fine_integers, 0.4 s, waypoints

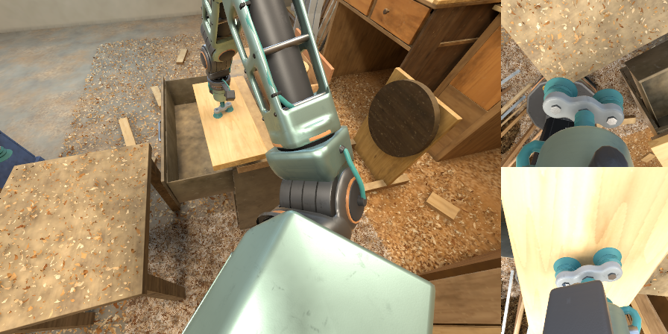R 465 -506 751, 0 0 -100, -31 -95 0, 0. L 615 -4 924, 0 0 -100, 0 -100 0, 40. Camera 88 -63 1231, 30 -49 -82, -86 -52 0
46451,-50560,75131,-31028,4872,17,0,61500,-374,92418,-31407,-3,6,4000

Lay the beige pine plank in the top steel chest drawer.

60742,-48474,74642,-30989,5587,-226,0,61458,-321,92447,-31415,-1,6,4000
